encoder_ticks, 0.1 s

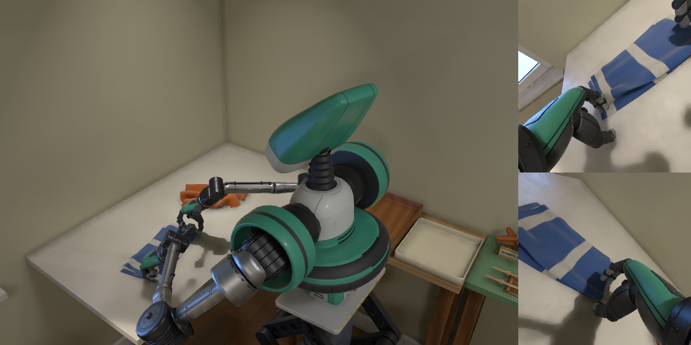R joints 51 25 -57 87 29 -65 37, 580 -55 36, 0 0 -100, 97 25 0, 46, tips 15 16 124, 24 78 125, 6 77 125, -10 40 67, -21 39 60. L joints 43 47 -59 109 24 -75 67, 499 174 17, -4 -1 -100, -98 -18 4, 41, tips 15 -19 124, 24 -74 125, 6 -75 125, -10 -40 66, -21 -39 60. Torso joints 275. Base. Camera -424 848 1072, 52 -68 -51, -79 -61 0
2628,2335,1399,3039,2372,1305,2468,46,15,16,124,24,78,125,6,77,125,-10,40,67,-21,39,60,2540,2582,1371,3287,2319,1194,2812,41,15,-19,124,24,-74,125,6,-75,125,-10,-40,66,-21,-39,60,275,0,0,2048

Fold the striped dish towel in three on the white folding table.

2624,2328,1397,3024,2364,1314,2472,46,15,16,124,24,78,125,6,77,126,-10,40,66,-21,39,60,2541,2581,1371,3285,2320,1195,2811,42,15,-19,124,24,-76,126,6,-76,125,-10,-40,66,-21,-39,59,275,0,0,2048
